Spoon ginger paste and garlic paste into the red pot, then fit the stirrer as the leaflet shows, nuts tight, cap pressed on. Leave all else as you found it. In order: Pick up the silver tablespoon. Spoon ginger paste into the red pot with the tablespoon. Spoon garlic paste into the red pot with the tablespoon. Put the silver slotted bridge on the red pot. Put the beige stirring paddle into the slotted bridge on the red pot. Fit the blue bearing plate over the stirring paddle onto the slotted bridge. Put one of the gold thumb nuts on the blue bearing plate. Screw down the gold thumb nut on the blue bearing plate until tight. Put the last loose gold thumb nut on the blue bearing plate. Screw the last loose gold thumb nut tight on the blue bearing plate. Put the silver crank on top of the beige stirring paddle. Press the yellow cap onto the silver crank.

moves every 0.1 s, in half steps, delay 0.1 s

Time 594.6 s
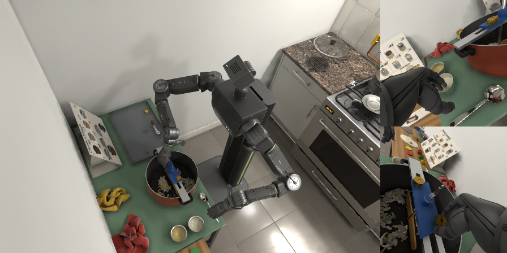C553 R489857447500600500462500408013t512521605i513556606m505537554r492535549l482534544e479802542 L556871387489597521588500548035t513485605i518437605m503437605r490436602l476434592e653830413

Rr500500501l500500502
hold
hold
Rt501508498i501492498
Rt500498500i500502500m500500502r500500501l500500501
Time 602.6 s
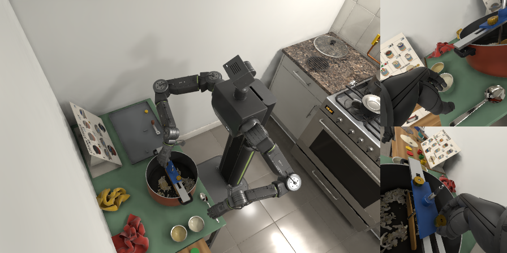C553 R489858447500600500462500408010t508522605i517555606m505537562r492534556l482533550e479802542 L556871387489597521588500548035t513485605i518437605m503437605r490436602l476434592e653830413

Rt507510498i498491498
Rt503497500i498503500
Rt502494500i498506500
Rt500494500i500505500
Rt493497500i506502500
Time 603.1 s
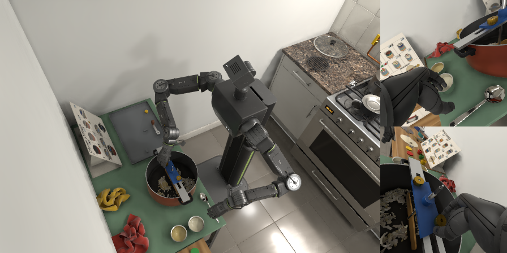C553 R489858447500600500462500408017t514518604i512559606m505537562r492534556l482533550e479802542 L556871387489597521588500548035t513485605i518437605m503437605r490436602l476434592e653830413

Rt486502500i513498500
Rt483507500i515494500
Rt488509500i510492500
Rt498510500i503491499
Rt506511499i496489498
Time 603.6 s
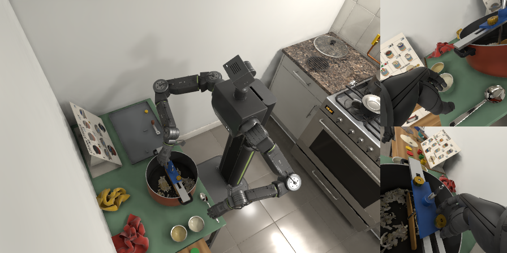C553 R489858447500600500462500408010t496522605i528554606m505537562r492534556l482533550e479802542 L556871387489597521588500548035t513485605i518437605m503437605r490436602l476434592e653830413

Rt509511499i493489497
Rt509506500i494493498
Rt509504500
Ri495494498
Rt510505498i494494497
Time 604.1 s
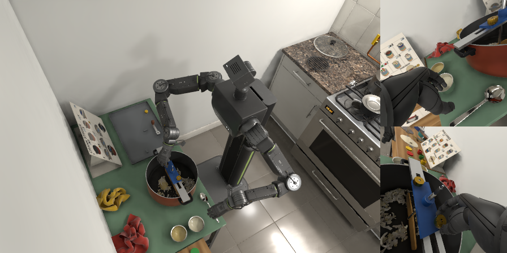C553 R489858447500600500462500408005t501526605i525551606m505537562r492534556l482533550e479802542 L556871387489597521588500548035t513485605i518437605m503437605r490436602l476434592e653830413

Rt510505498i493494497
Rt511506498i493493497
Rt510507498i494492497
Rt509509498i495491498
Rt508510498
